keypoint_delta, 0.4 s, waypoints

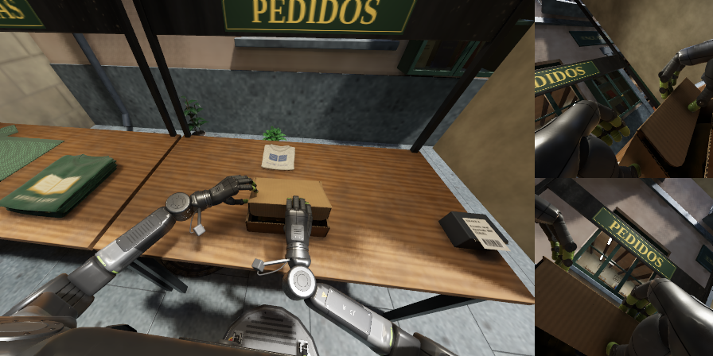R 77 498 339, 7 52 85, 4 -85 52, 40, tips 15 19 125, 21 74 125, 4 74 125, -12 74 122, -27 76 110. L -62 496 395, 67 66 34, -59 75 -31, 39, tips 15 -20 125, 21 -74 126, 4 -74 125, -12 -75 121, -27 -77 109. Base. Camera 1463, 0 72 70, 100 0 0

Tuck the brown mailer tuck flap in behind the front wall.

R500525496502490509502496501t501499499i500500500m500500500r500500500l500500500 L500500500503497502497504499t500500500i500500499m500500500r500500500l500500500 B500500500
